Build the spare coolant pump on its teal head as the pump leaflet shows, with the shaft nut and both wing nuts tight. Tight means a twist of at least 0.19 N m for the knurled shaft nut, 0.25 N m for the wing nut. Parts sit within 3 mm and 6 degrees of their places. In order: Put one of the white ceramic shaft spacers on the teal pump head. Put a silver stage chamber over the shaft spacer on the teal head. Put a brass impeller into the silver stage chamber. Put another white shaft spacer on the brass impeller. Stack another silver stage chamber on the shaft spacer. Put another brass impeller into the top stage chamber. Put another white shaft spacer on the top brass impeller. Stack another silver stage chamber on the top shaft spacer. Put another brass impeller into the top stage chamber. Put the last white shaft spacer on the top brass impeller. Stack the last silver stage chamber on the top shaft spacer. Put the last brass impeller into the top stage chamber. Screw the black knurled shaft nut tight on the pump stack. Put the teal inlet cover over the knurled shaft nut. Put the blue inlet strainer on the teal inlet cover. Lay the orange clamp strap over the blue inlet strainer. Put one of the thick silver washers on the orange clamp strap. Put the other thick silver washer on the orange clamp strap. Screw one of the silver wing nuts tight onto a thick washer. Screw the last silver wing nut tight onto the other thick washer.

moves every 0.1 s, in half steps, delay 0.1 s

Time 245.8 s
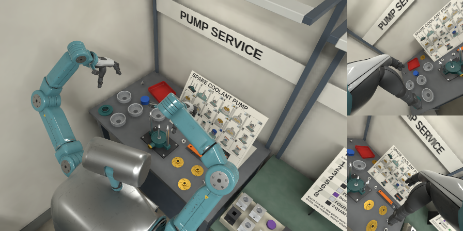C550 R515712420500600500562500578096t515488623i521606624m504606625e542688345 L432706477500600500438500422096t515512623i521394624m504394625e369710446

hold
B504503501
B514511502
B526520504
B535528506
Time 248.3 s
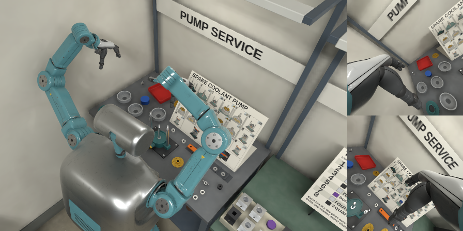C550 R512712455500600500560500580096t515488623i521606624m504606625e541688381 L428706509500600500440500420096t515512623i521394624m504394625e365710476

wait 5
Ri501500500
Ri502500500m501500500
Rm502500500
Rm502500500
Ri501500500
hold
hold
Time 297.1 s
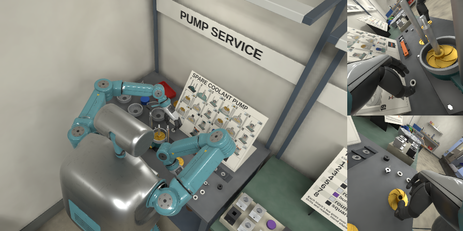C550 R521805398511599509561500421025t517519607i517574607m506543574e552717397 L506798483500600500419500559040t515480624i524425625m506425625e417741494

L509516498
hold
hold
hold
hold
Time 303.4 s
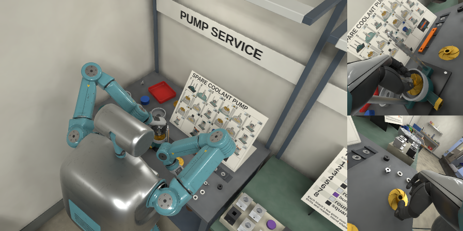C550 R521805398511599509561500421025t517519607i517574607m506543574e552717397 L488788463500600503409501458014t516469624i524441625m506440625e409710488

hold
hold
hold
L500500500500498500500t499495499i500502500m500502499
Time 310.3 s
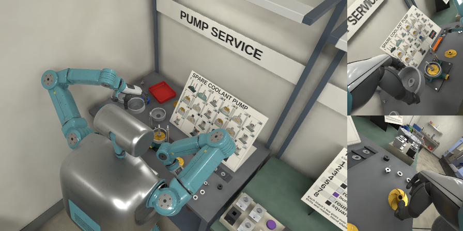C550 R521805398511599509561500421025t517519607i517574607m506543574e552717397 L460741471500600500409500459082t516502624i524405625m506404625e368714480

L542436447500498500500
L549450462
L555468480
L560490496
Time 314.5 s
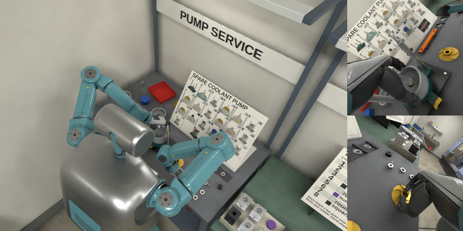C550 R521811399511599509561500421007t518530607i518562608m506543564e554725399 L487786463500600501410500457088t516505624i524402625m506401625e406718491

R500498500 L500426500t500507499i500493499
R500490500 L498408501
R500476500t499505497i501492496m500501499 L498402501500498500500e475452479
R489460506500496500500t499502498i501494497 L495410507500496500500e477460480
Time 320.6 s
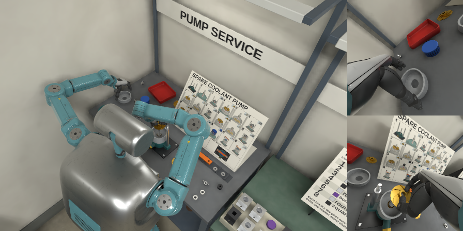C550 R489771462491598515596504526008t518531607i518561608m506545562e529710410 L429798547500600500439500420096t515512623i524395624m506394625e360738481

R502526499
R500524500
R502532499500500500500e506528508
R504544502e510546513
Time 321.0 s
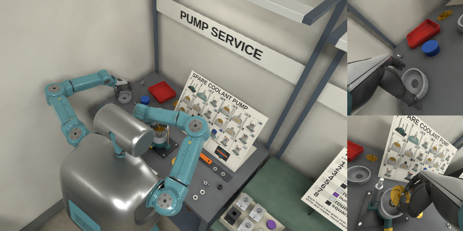C550 R489775462491598515596504527007t518531606i518561609m506545562e530714412 L429798547500600500439500420096t515512623i524395624m506394625e360738481

R504548502e507546512
R503546500e506544511
R503536500e506540508
R504524502e507532505
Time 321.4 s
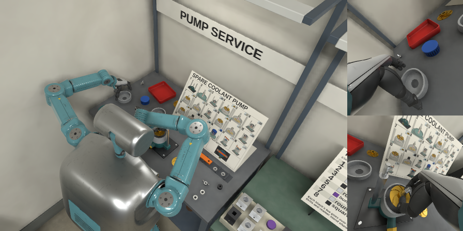C550 R489785462491598515596505527008t518530607i518561608m506545562e531724415 L429798547500600500439500420096t515512623i524395624m506394625e360738481

R504512502
hold
hold
hold
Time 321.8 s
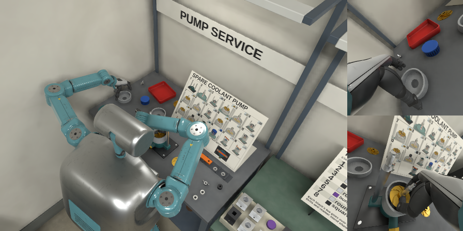C550 R489788462491598515596505527008t518530607i518561608m506545562e531728415 L429798547500600500439500420096t515512623i524395624m506394625e360738481

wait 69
Rt500508494i501493496
hold
hold
hold
hold
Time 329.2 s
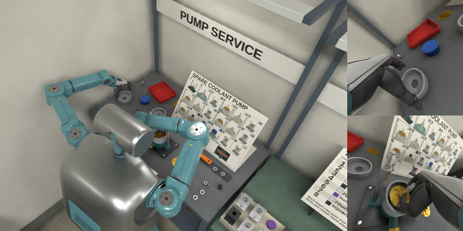C550 R488788462491598515596505527008t518531607i518561608m506545562e531728415 L429798547500600500439500420096t515512623i524395624m506394625e360738481

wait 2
Rt500507496
R506500501500502500500t500504498i501496499
R506496501500504500500t500499500i500501500
R506484501500502500500
R503466500t500498500i500503500
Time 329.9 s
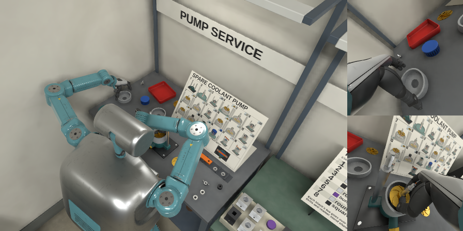C550 R489788462491598515597505526008t518530608i518561608m506545562e531728415 L429798547500600500439500420096t515512623i524395624m506394625e360738481

R500438500500498500500t500497499i499505500m500500501
R500416500500500500500t499495500i499506500m500499502e498442484
R503404498500506500500t499491501i499510500m500498506e487412474 Le500500500
R505404493500512500500t497490500i498512499m500498507e479408470
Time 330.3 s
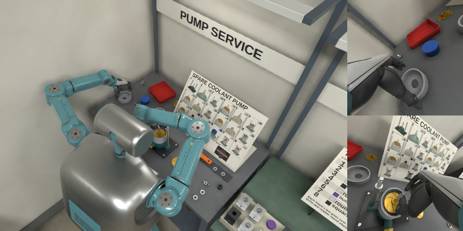C550 R489774462491598515597505525016t517525607i517567608m506545564e531721413 L429798547500600500439500420096t515512623i524395624m506394625e360738481

R509416485500520500500t499493499i499509499m500499507e480414465
R515432478497524500500m500500506e486438470
R522452467499524498500e498454471
R529470459499522498500t500499500e506456465
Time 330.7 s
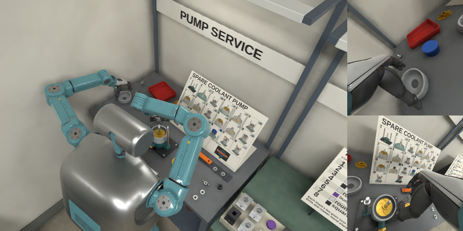C550 R492757459494598516599505511028t516517606i516577607m506543573e528703407 L429798547500600500439500420096t515512623i524395624m506394625e360738481

R536486452499524498500e507450457
R540500443499526498500e512458457
R545516437499530498500e526478465
R550528430497532500500
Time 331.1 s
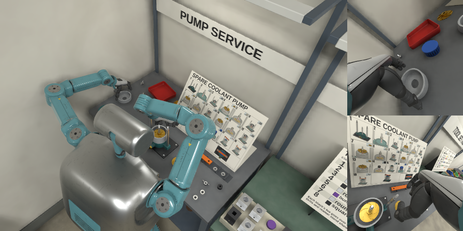C550 R500755448498599517600503493029t516517607i516577607m506543574e530694399 L429798547500600500439500420096t515512623i524395624m506394625e360738481

R553540428497536500500
R553548425497538500500
R553554425497538500500
R552556426497538500500e537512479
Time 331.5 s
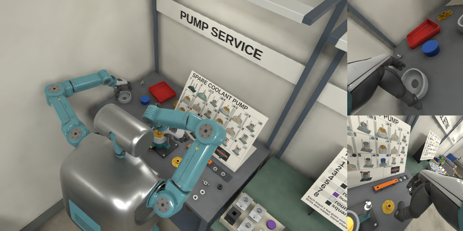C550 R511764432502599516594503467029t516517607i516577607m506543574e538694393 L429798547500600500439500420096t515512623i524395624m506394625e360738481

R550558428496540498500
R550560430496540498500
R551562429497538500500
R551562429499538498500
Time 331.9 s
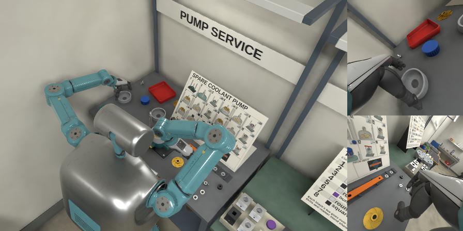C550 R522776417507599513581502442029t516517607i516577607m506543574e547698388 L429798547500600500439500420096t515512623i524395624m506394625e360738481

R550562430497538500500
R549562433497538500500
R549562433497538500500
R548564434497538500500
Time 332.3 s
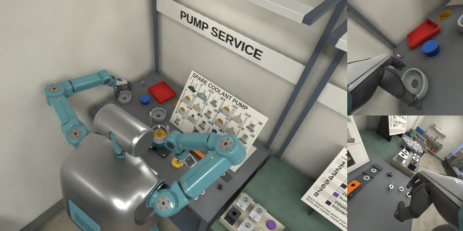C550 R533790402510599510562501421029t516517607i516577607m506543574e557705382 L429798547500600500439500420096t515512623i524395624m506394625e360738481

R543562438499536498500
R538560445499532498500
R527548461500520500500e532550467
R518534478500510500500e524550476
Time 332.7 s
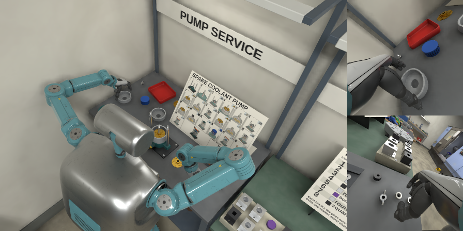C550 R541803389513599506541500409029t516517607i516577607m506543574e566715374 L429798547500600500439500420096t515512623i524395624m506394625e360738481

R508518491e513530487 Le501496502
hold
hold
hold
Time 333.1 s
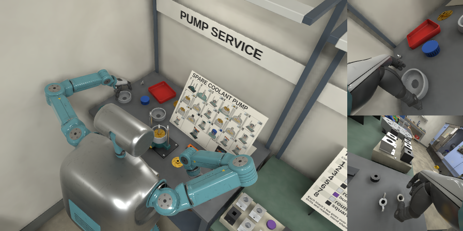C550 R543806387513599506538500408029t516517607i516577607m506543574e570721370 L429798547500600500439500420096t515512623i524395624m506394625e360737481

R500500500
hold
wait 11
R500502500t500501500
R500510503t500505500i500495500
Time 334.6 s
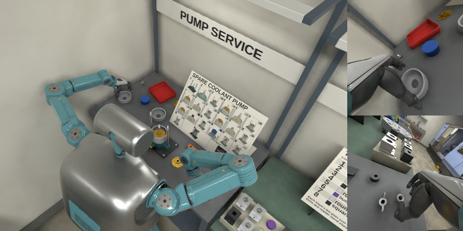C550 R543806387513599506538500408029t516517607i516577607m506543574e570721370 L429798547500600500439500420096t515512623i524395624m506394625e360737481

R497522505
R497530502t501505500i501495500
R498530501i501495500
R500518500i501495500
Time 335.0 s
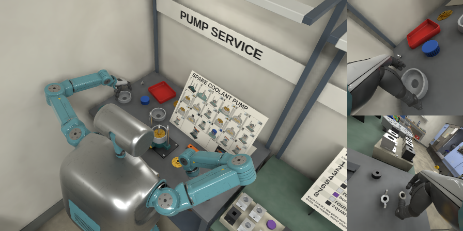C550 R542810388513599506539500408022t516521607i517573607m506543574e570724373 L429798547500600500439500420096t515512623i524395624m506394625e360737481

R500506500i500495500
Rt500502500i500495500
Rt500503500i500495500
Rt500504500i500495500
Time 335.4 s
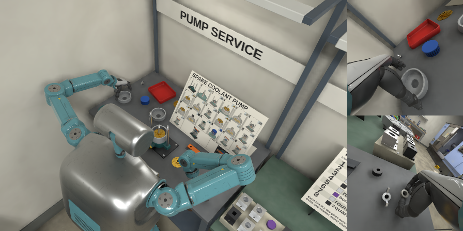C550 R542812388513599506538500408017t517523606i517566607m506543574e570726374 L429798547500600500439500420096t515512623i524395624m506394625e360737481

Rt500504500i500495500
Rt501504500i501495500
Rt501504500i501495500
Rt500500499i500499499
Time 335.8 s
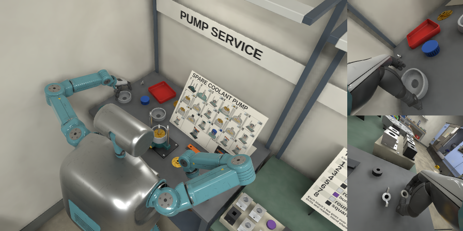C550 R542812388513599506538500408010t517527606i518561608m506543574e570726373 L429798547500600500439500420096t515512623i524395624m506394625e360737481

Rt500502498i500498498m500500498
Rt500505498i501496497m500500497
Rm500500497
R500498500i501494498m500500497
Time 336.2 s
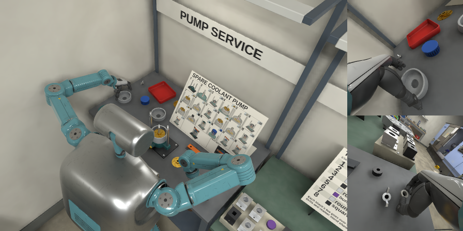C550 R542812388513599506538500408009t518529606i518561607m506543572e570726374 L429798547500600500439500420096t515512623i524395624m506394625e360737481

R500494500m500500497
R501482502i501493497m500500497
R498468504500498500500m500500497
R485456517498492501500
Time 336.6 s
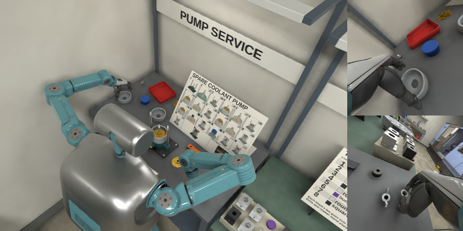C550 R542810388513599506539500408008t518530607i518562608m507543568e570725373 L429798547500600500439500420096t515512623i524395624m506394625e360737481

R475448533500484500500m500500497
R464440551500474500500
R456434560500466500500
R451432567500462500500t499503498m500501498e450450552
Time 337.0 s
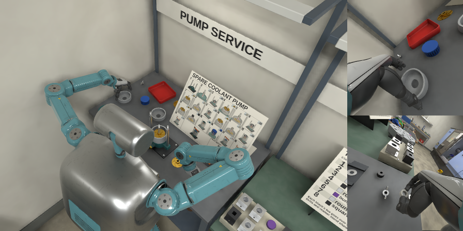C550 R538800395512599507549500413007t518530607i518562608m507543565e566718377 L429798547500600500439500420096t515512623i524395624m506394625e360737481

R451434567500460500500e446452548
R449436568500462500500e440442540
R450436570500462500500e436440532
R450438570500462500500e432438523
